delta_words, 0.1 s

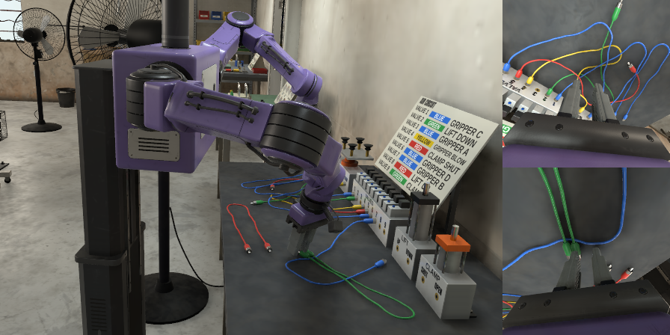R 140 513 1018, -17 96 21, -77 0 -63, 23. L 182 378 1378, 6 100 4, -54 0 84, 23. Base. Camera 541, 2 30 95, 100 -5 0

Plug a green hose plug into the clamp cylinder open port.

R left 1 down 1 away 1 L right 0 B500500500
